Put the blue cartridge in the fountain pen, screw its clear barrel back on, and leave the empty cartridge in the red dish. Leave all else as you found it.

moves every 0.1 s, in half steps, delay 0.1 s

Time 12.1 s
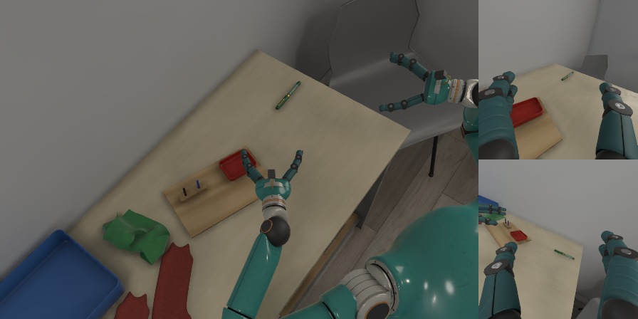C558 R594748460406513532527469591126t500425646i512574647m488574647e674807463 L513772420500512599600498500126t500575645i512426647m488426647e488784294

hold
R500496500 L500496500
R502486499e516480498 L500484500e501502504
R500472497e526464495 L502472499e500502507
R500460497e527452492 L500460497e502492509
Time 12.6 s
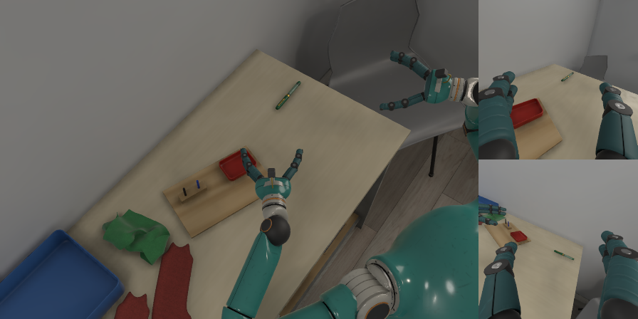C558 R594746460406513532527469591126t500425646i512574647m488574647e675805463 L513771420500512599600498500126t500575645i512426647m488426647e488784294

R502452499e522446493 L499452498500500500500e502484509
R500442500501500502500e520438497 L500442500e499476511
R500446500e516440498 L501446502e499472511
R500456500e512452496 L500458500500500500500e500474507
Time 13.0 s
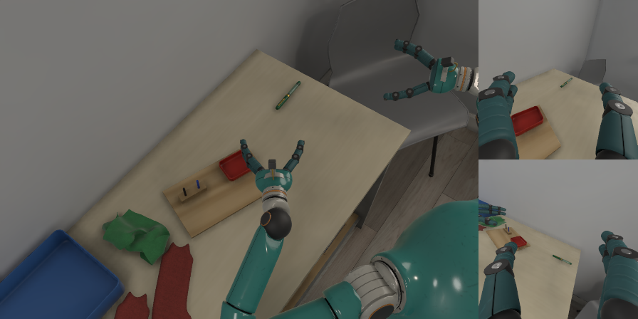C558 R594736460406512533528469591126t500425646i512574647m488574647e680793462 L513760420500512599600498500126t500575645i512426647m488426647e488780297

R500462500e509458495 L500460500e501476504
R500462500e508460494 L500462500e501476504
R500460500e508456494 L500460500e501472504
R500462500e510458493 L500462500e502474503
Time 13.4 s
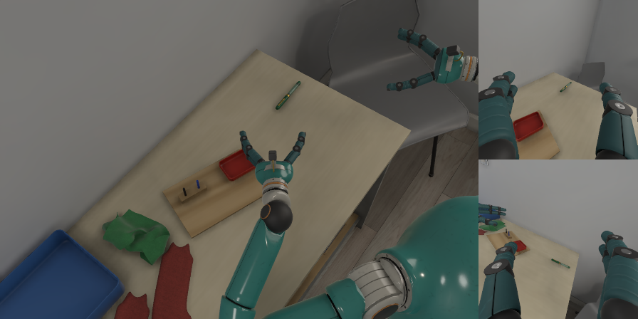C558 R594725460406512533528468591126t500425646i512574647m488574647e682783461 L513750420500512599600498500126t500575645i512426647m488426647e488775298

R500460500e510456493 L500458500e502472506
R500454500e511452494 L500454500e502470506
R500456500e511452494 L500456500e502470506
R500462500e511456491 L500460500e504472505
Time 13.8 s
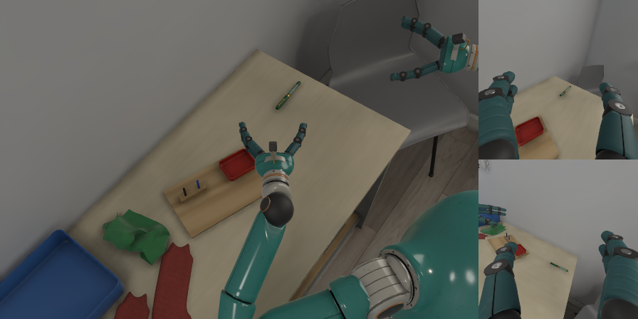C558 R594716460406511533528468591126t500425646i512574647m488574647e684773460 L513740420500512599600498500126t500575645i512426647m488426647e488768300

R500460500e513456490 L500462500e504474505
R501464502e514458489 L500464500e506478505
R500476503e516468485 L498476501e508484504
R498490504499500498500e513482487 Le508498504
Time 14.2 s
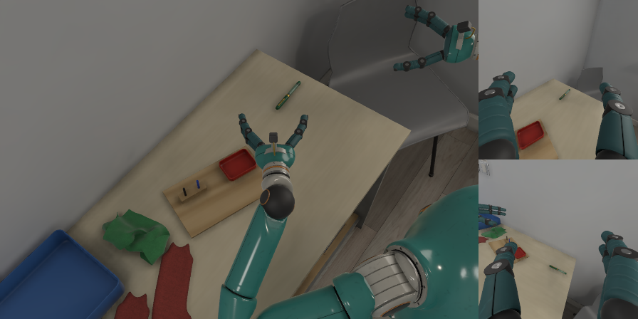C558 R594709460406512533528468591126t500425646i512574647m488574647e687764458 L513733420500512599600498500126t500575645i512426647m488426647e489763301

R500500503e508492494 L500500503
hold
L500498500
L499496498500500500500
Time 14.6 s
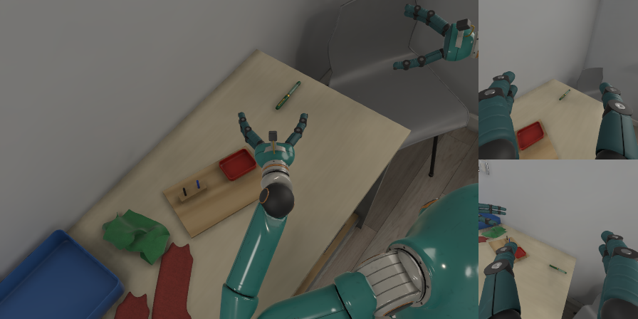C558 R594708460406513532527469591126t500425646i512574647m488574647e689762456 L513733420500512599600498500126t500575645i512426647m488426647e490763301

hold
L500498500
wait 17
R498498501
R497494502504500502500
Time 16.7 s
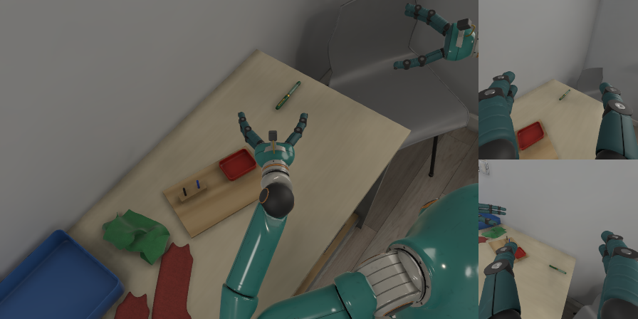C558 R594708460406512532527469591126t500425646i512574647m488574647e689761456 L513732420500512599600498500126t500575645i512426647m488426647e490763301

R495486506511502504500
R491474515518502507500
R489462521526504510500
R488454524534506512500e494496502
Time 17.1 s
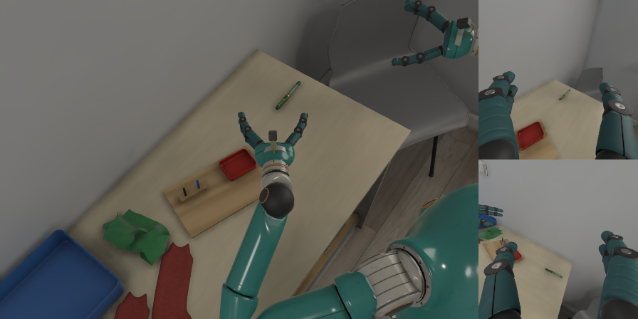C558 R592705462406507534529463588126t500425646i512574647m488574647e688761457 L513732420500512599600498500126t500575645i512426647m488426647e490763301

R488446527543508513500e494494502
R489436529552510515500e490496503
R489430529559512515500
R490424526567518514500
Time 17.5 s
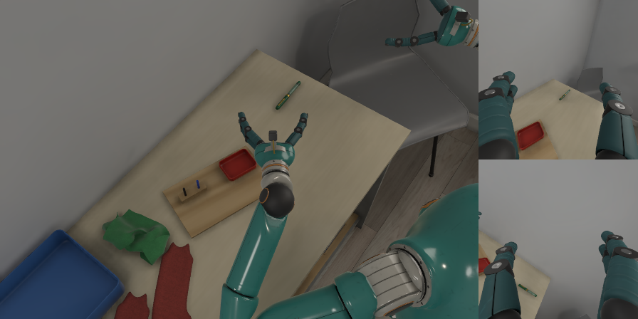C558 R590692468409487538538441571126t500425646i512574647m488574647e686760457 L513732420500512599600498500126t500575645i512426647m488426647e490763301

R491420517577522514500
R492422509585528512500
R492426499591532510500
R488434484596536507500
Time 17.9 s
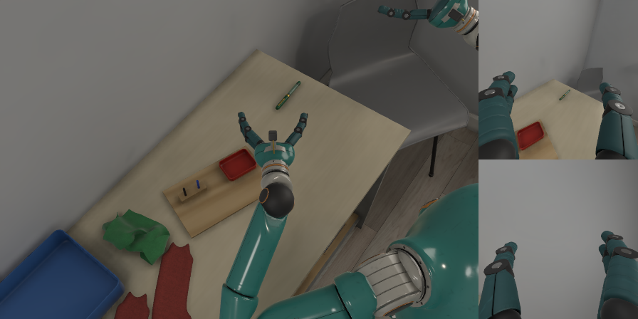C558 R588677472416461537551420532126t500425646i512574647m488574647e682759459 L513732420500512599600498500126t500575645i512426647m488426647e490763301

R484444469602540505500
R477458454606544504500
R468476442612546502500
R456496433616546499500
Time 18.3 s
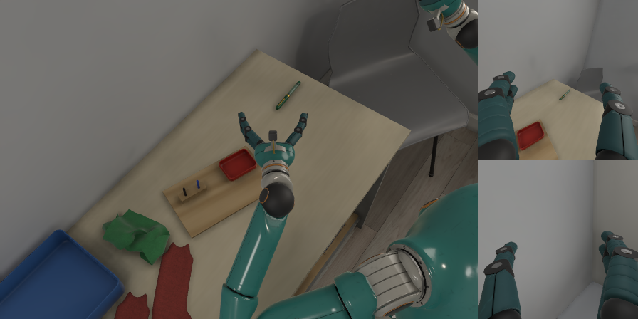C558 R585663467427435520554427457126t500425646i512574647m488574647e677756460 L513732420500512599600498500126t500575645i512426647m488426647e490763301

R447520427618546500500
R437544425620544498500
R429570428620540496500
R428592437622534494500
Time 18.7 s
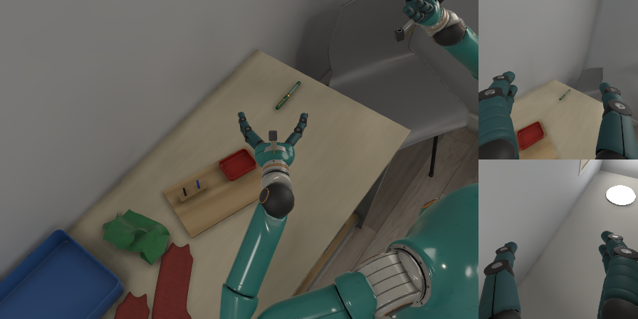C558 R574666449428434480524503403126t500425646i512574647m488574647e671755461 L513732420500512599600498500126t500575645i512426647m488426647e490763301

R428612449621528493500
R430628465617522491500
R438638482611516487500
R448642497606510484500e482482503
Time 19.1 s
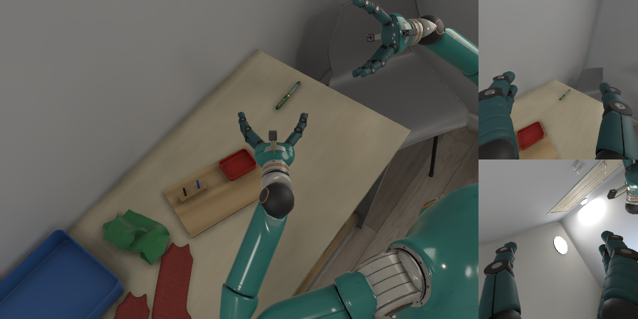C558 R558690437418469451507579439126t500425646i512574647m488574647e666752462 L513732420500512599600498500126t500575645i512426647m488426647e490763301

R460640513601506483500e481484502
R472636526593500479500e483486501
R484624535584496478500e484484502
R493612540576494477500e484486502
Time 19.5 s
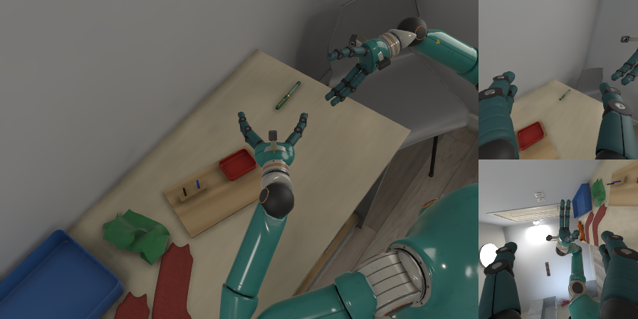C558 R549717438415512449513599500126t500425646i512574647m488574647e662749462 L513732420500512599600498500126t500575645i512426647m488426647e490762301

R501598544566492477500e488486501
R507580542554492478500e488486501
R509568538543492480500e490490500
R509552531534494482500e490492500
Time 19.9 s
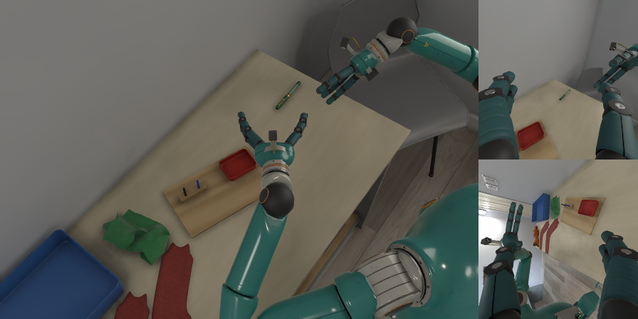C558 R548741447422549461526582551126t500425646i512574647m488574647e660747462 L513732420500512599600498500126t500575645i512426647m488426647e490763301

R508534524526496488500e493492500
R505524516515496491500e496496501
R505510509506498495500e497496500
Re497500500
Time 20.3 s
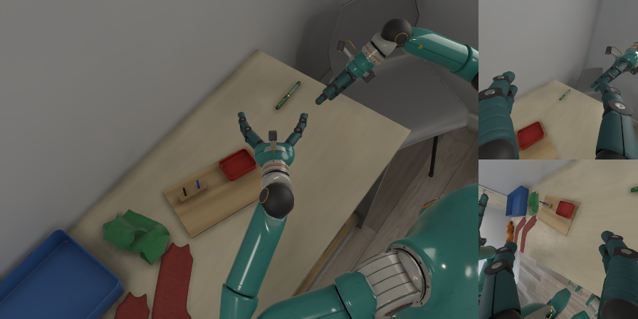C558 R551752454431566471532564570126t500425646i512574647m488574647e658746462 L513732420500512599600498500126t500575645i512426647m488426647e490763301

hold
hold
hold
B501499500
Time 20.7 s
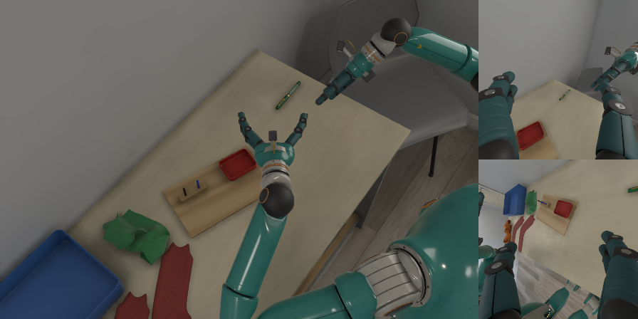C558 R551753455431567472532563571126t500425646i512574647m488574647e658746462 L513732420500512599600498500126t500575645i512426647m488426647e490763301

B505494501
B510487502
B515481503
R502502506500500500500 B520476504
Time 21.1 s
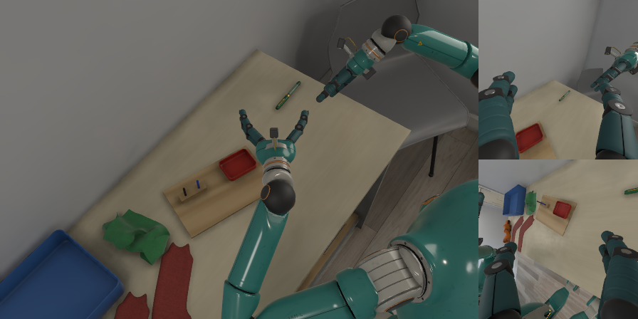C558 R552753458431567471532563571126t500425646i512574647m488574647e659746465 L514732423500512599600498500126t500575645i512426647m488426647e492763304

B524471505
B526468506
B528466506
B528465506
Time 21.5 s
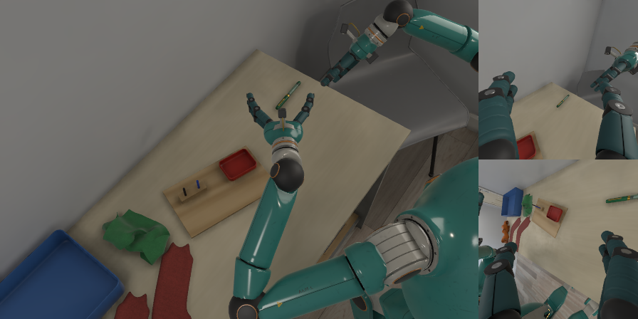C558 R555753470432567471531563571126t500425646i512574647m488574647e663746480 L518732435499512599600498501126t500575645i512426647m488426647e498763316

B528466506
B526468506
B524471505
B520475504
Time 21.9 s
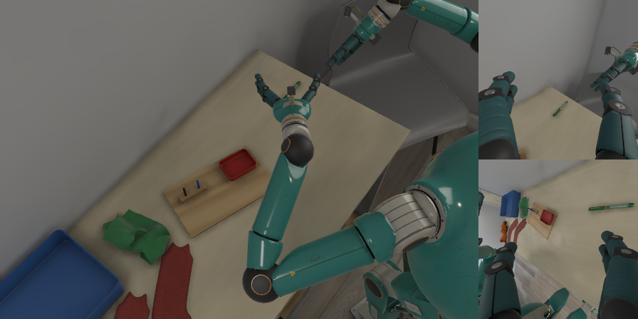C558 R561753489432567469530563572126t500425646i512574647m488574647e667746498 L524732453497512599600498503126t500575645i512426647m488426647e505763331

B516481503
B511487503
B505493502
hold
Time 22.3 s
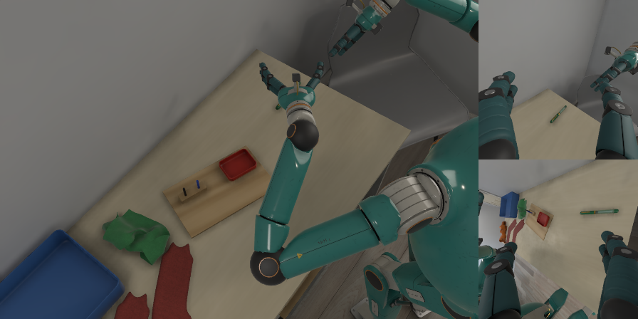C558 R563753497433567468529563572126t500425646i512574647m488574647e669746509 L527732461496512599600498504126t500575645i512426647m488426647e509763341

hold
hold
hold
hold
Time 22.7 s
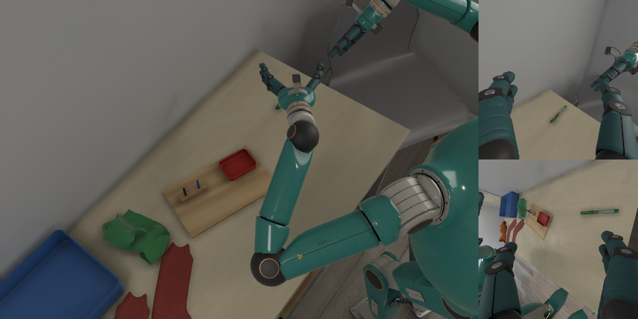C558 R563753497433567469529563572126t500425646i512574647m488574647e670746509 L527732460496512599600498504126t500575645i512426647m488426647e510763341

hold
hold
L499512508496502501500t500495500i500505500m500505500
L500528520490504503500t500488500i500512500m500512500
L502550536481508505500t500488500i500512500m500512500
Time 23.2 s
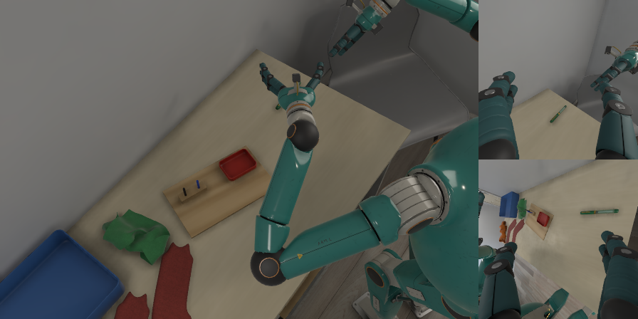C558 R563753497433567469529563572126t500425646i512574647m488574647e670746509 L527733461496513599600498504126t500574646i512427647m488427647e509762341

L505566549474510505500t500490500i500511500m500511500
L506576556468512507500t500493500i500511500m500511500
L505580559466514508500t500495500i500511500m500511500
L505578559466514508500t500495500i500511500m500511500
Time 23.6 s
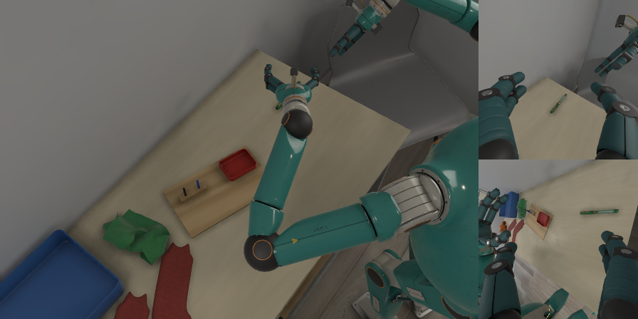C558 R563753497433567469529563572126t500425646i512574647m488574647e670746509 L528744469501527596600502498103t500561646i512441647m488441647e506754348

L506578556466514508500t500494500i500511498m500511498
L506576554465514510500t500492499i500511493m500511493
L503574550465514510500t500492499i500512488m500512488
L501570547465514510500t500491498i500512486m500512486
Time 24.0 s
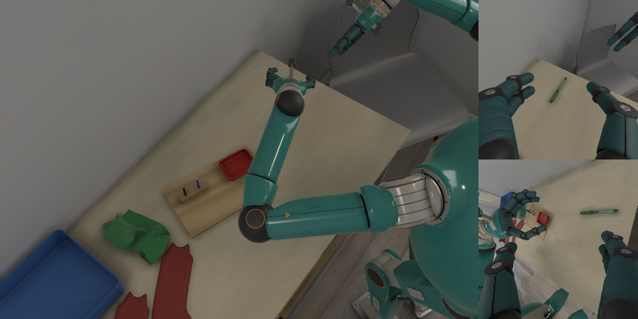C558 R563753497433567469529563572126t500425646i512574647m488574647e670746509 L529764483509554584599506485078t500553646i512457645m488457645e503753365

L499566544465514510500t500491495i500511490m500511490
L498562540467514510500t500491492i500511495m500511495
L497560535467514510500t500490488i500510498m500510498
L496556531466514511500t500489489i500505500m500505500
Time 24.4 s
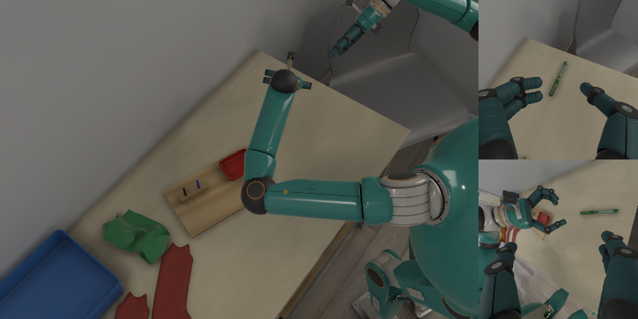C558 R563753497433567469529563572126t500425646i512574647m488574647e670746509 L529779492513574566596508473052t500541641i512472631m488472631e505755383

L494552528467514513500t500490492i500504500m500504500
L493548523467514513500t500493496
L493546520467514513500t500494499
L493542518467514513500t500495500
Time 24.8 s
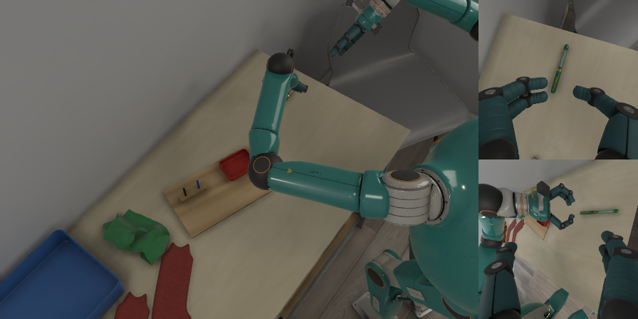C558 R563753497433567469529563572126t500425646i512574647m488574647e670746509 L527791498512589544592507460033t500529629i512478631m488478631e510754399

L495540514467514513500t500495500
L496536511470514513500t500493498i500504498m500504498
L497536510470514513500t500499500i500502500m500502500
L497536510471514512500t500496498i500504498m500504498
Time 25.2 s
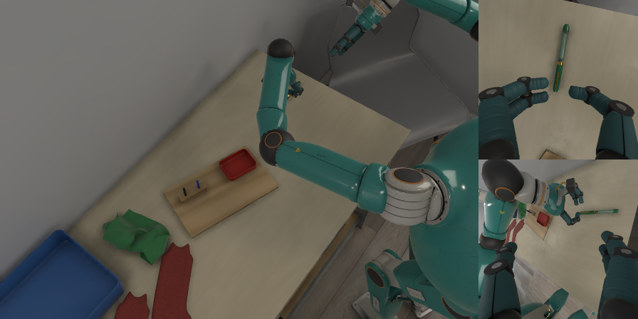C558 R563753497433567469529563572126t500425646i512574647m488574647e670746509 L526800500508598520586504449026t500522629i512479630m488479630e517751414

L498536507474512512500t500501501i500498501m500498501
L497532502483508511500t500501501
L498524501492504506500
L499514498
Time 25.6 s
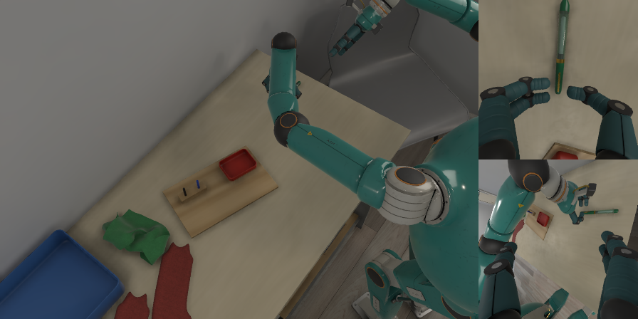C558 R563753497433567469529563572126t500425646i512574647m488574647e670746509 L526808501501600501581500442023t500521629i512480630m488480630e527750425

L500506500
L500502500500500500500
L501500502
hold
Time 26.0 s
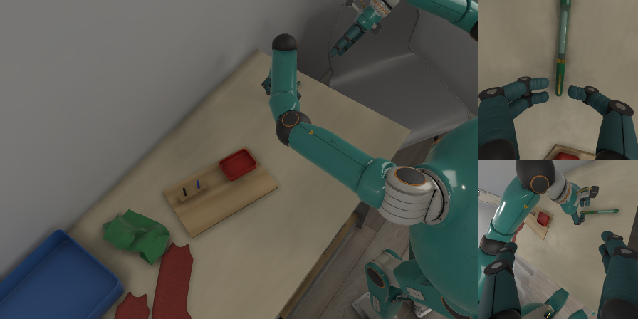C558 R563753497433567469529563572126t500425646i512574647m488574647e670746509 L525810501500600500581500441025t500522629i512479631m488479631e527751426

hold
hold
L503506500500502500500
L503514500
L504524499499502498500
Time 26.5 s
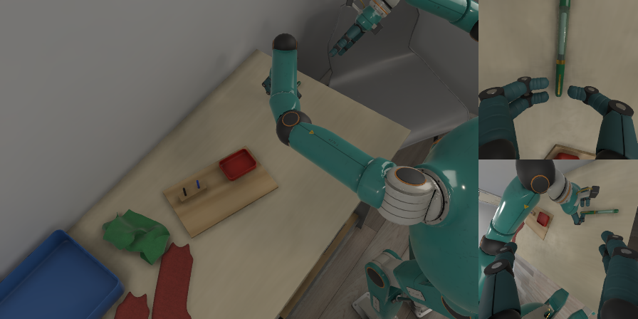C558 R563753497433567469529563572126t500425646i512574647m488574647e670746509 L526810501500600500580500441025t500522629i512479631m488479631e528751426

L503528500499502498500
L503526500
L503520500
L500516500
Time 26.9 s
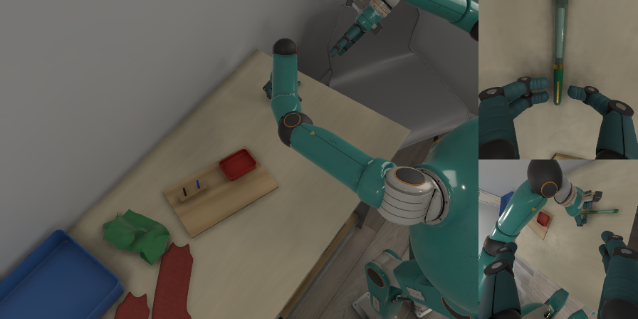C558 R563753497433567469529563572126t500425646i512574647m488574647e670746509 L526815501501600500580499440025t500522629i512479631m488479631e529753427

L500510500
hold
hold
L500502500t500495500i500504500m500504500
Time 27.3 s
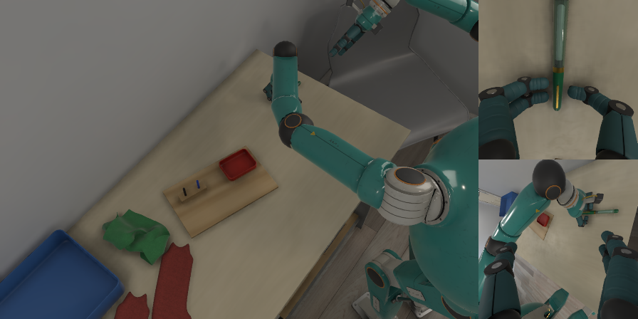C558 R563753497433567469529563572126t500425646i512574647m488574647e670746509 L526817501500600500580499440025t500522629i512479630m488479630e529754427

Lt500494500i500505500m500505500
hold
Lt500497500i500505500m500505500
Lt500498500i500505500m500505500
